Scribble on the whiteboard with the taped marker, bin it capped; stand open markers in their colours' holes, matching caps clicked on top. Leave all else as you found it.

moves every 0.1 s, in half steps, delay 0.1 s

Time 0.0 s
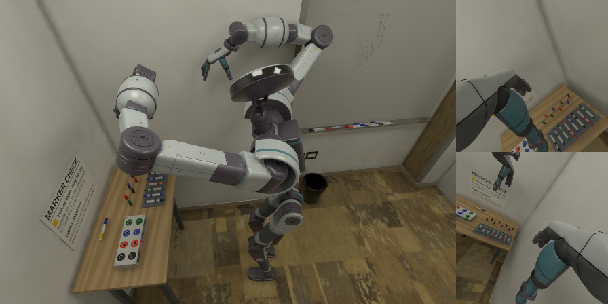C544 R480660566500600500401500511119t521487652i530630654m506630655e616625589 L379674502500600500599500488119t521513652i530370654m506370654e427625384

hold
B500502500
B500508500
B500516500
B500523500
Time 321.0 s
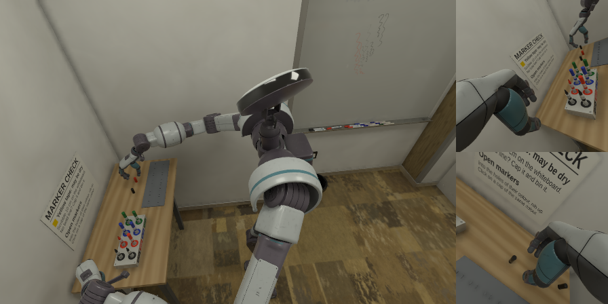C544 R339784504500600500402500480044t522526654i534591655m509590655e468731556 L358753342476595518572530438040t521472653i534412654m509412654e493732280

R486546563500504500500
R492536535
R496520512
R499506503
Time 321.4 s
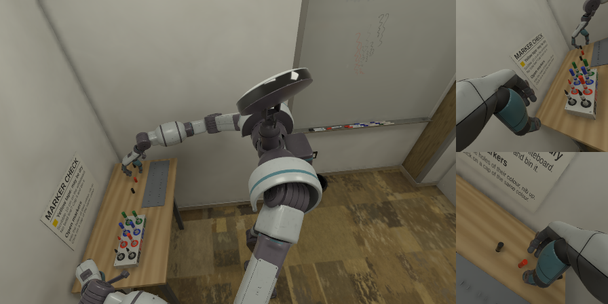C544 R336793516500600499402500482044t522525654i534591655m509590655e470732557 L358753342476595517572530438040t521472653i534412654m509412654e493732280

hold
hold
hold
hold
R489518494t500507500i500497500m500496500
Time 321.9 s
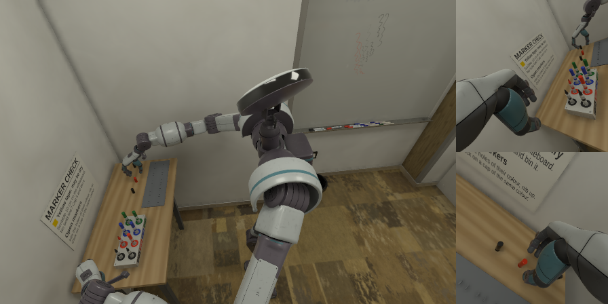C544 R336793516500600500402500482044t522525654i534591655m509590655e470732557 L358753342476595517572530438040t521472653i534412654m509412654e493732280

R479538489t500508500i500495500m500494500
R481550490t500508499
R489546498t500506499i500495500m500494500
R498538501t500505500i500495500m500494500
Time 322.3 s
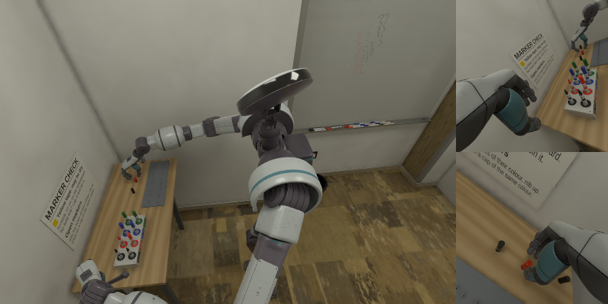C544 R333801514500600499402500482031t522533653i534586655m509585655e467735552 L358753342476595517572530438040t521472653i534412654m509412654e493732280

R502526499t500503500i500495500m500494500
R502514499t500503500i500495500m500494500
R500506500t500504500i500495500m500494500
R500504500i500495500m500494500
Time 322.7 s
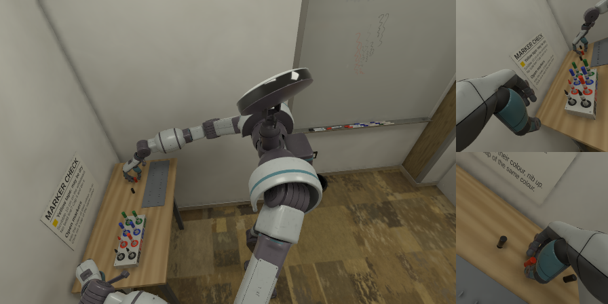C544 R333806514500600499402500482020t522538653i534580655m509577655e467737550 L358753342475595517572530438040t521472653i534412654m509412654e493732280

Rt499504500i500495500m500494500
Rt499504500i500495500m500494500
Rt500505500i500495500m500494500
Rt500500499i500495500m500499499
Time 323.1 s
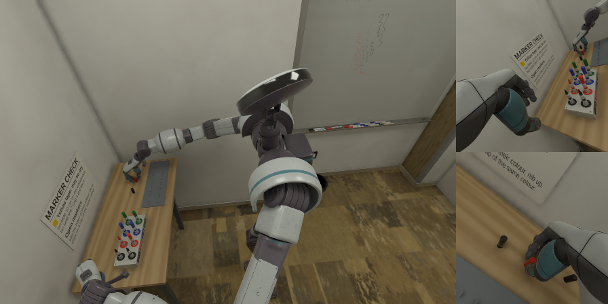C544 R332806514500600500402500482010t521542654i534574655m510571655e467737550 L358753342476595517572530438040t521472653i534412654m509412654e493732280

Rt500499500i500494500
R500498500t500504499i499499500m499496499
R500490500t501510498i499499499m499494499
R498480501e497486508
